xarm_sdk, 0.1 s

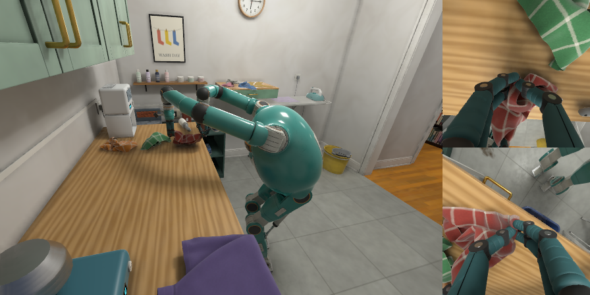R 433 -26 977, 0 0 -100, -84 55 0, 0, tips 0 -9 146, 12 2 147, -12 3 148. L 621 10 980, 0 1 -100, 35 -94 -1, 0, tips 0 6 146, 12 -3 147, -12 -5 147. Base. Camera 236 1059 1433, 7 -89 -44, -99 -10 3
right.set_servo_cartesian([433.5, -26.4, 976.7, 179.9, 0.0, -123.4])
right.set_gripper_position(0)
right.move_thumb(0.0, -9.3, 146.1)
right.move_index(11.5, 2.5, 147.3)
right.move_middle(-11.5, 3.1, 147.6)
left.set_servo_cartesian([621.4, 10.0, 979.6, -179.2, -0.2, 20.3])
left.set_gripper_position(0)
left.move_thumb(0.0, 6.2, 145.6)
left.move_index(11.5, -3.3, 147.3)
left.move_middle(-11.5, -4.6, 146.6)
base.move(0.0, 0.0, 0.0)

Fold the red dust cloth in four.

right.set_servo_cartesian([428.4, -19.6, 1010.7, 179.9, 0.0, -128.4])
right.move_thumb(0.0, 11.9, 134.5)
right.move_index(11.5, -14.4, 138.5)
right.move_middle(-11.5, -14.2, 138.8)
left.set_servo_cartesian([619.3, 20.9, 1013.6, -178.8, -0.6, 20.3])
left.move_thumb(0.0, -13.5, 135.0)
left.move_index(11.5, 13.3, 138.4)
left.move_middle(-11.5, 10.5, 138.7)
base.move(0.0, 0.1, 0.0)
